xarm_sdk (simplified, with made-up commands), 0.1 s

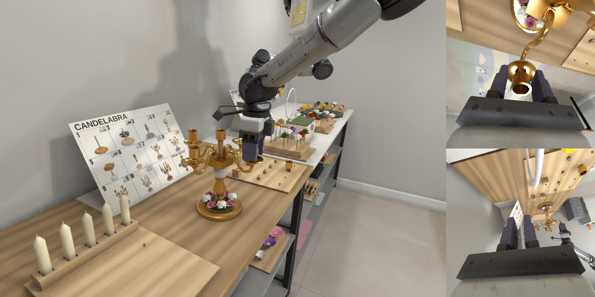R 222 -255 301, 28 49 -82, -86 50 0, 15. L 260 402 219, 1 -1 -100, -40 -92 0, 45. Base. Camera 333 1071 473, 1 -94 -34, -100 -2 2
right.set_servo_cartesian([222.1, -255.0, 300.5, 179.8, 34.8, -120.3])
right.set_gripper_position(132)
left.set_servo_cartesian([260.4, 401.7, 218.6, -180.0, -0.8, -23.5])
left.set_gripper_position(405)
base.move(0.0, 0.0, 0.0)

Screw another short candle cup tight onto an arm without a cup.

right.set_servo_cartesian([221.8, -255.2, 300.3, 179.8, 34.8, -120.3])
left.set_servo_cartesian([260.3, 401.7, 218.7, -180.0, -0.8, -14.5])
base.move(0.0, 0.1, 0.0)
